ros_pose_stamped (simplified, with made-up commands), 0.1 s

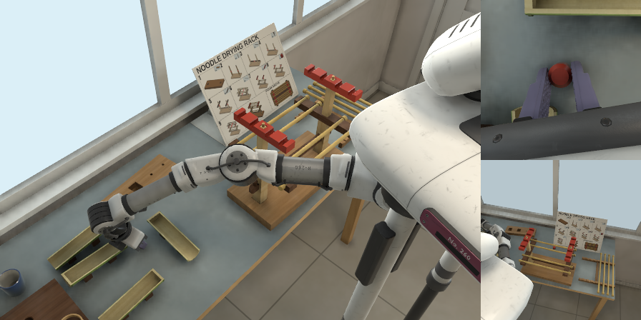R 605 542 20, 18 -30 -94, -86 -51 0, 25. Base. Camera -159 610 1100, 61 -32 -72, -47 -88 0
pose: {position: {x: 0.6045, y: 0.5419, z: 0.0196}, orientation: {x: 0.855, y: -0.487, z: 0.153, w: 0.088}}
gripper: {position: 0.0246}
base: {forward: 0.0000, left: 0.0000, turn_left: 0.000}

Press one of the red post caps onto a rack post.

pose: {position: {x: 0.6053, y: 0.5370, z: 0.0486}, orientation: {x: 0.855, y: -0.487, z: 0.153, w: 0.087}}
gripper: {position: 0.0002}
base: {forward: 0.0001, left: -0.0002, turn_left: 0.000}
